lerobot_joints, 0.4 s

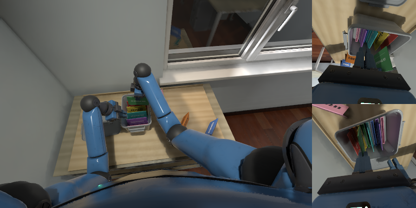R joints -25 30 92 9 -113 -54, 555 40 231, 9 20 -98, -99 14 -6, 1. L joints 2 5 120 30 -111 -76, 468 125 201, 17 -46 -87, 98 6 16, 9. Torso joints 742. Base. Camera 99 -8 855, 54 -7 -84, -13 -99 0
{"right_j1.pos": -24.8, "right_j2.pos": 30.0, "right_j3.pos": 92.3, "right_j4.pos": 9.0, "right_j5.pos": -112.6, "right_j6.pos": -53.5, "right_grip.pos": 1, "left_j1.pos": 1.7, "left_j2.pos": 4.6, "left_j3.pos": 119.8, "left_j4.pos": 29.5, "left_j5.pos": -111.1, "left_j6.pos": -76.3, "left_grip.pos": 9, "t1.pos": 742.1, "forward.pos": 0.0, "left.pos": 0.0, "turn_left.pos": 0.0}

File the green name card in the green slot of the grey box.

{"right_j1.pos": -26.8, "right_j2.pos": 31.0, "right_j3.pos": 90.8, "right_j4.pos": 9.6, "right_j5.pos": -112.5, "right_j6.pos": -56.9, "right_grip.pos": 0, "left_j1.pos": 1.8, "left_j2.pos": 4.5, "left_j3.pos": 119.8, "left_j4.pos": 29.6, "left_j5.pos": -111.1, "left_j6.pos": -76.4, "left_grip.pos": 10, "t1.pos": 742.1, "forward.pos": 0.1, "left.pos": 0.0, "turn_left.pos": 0.0}
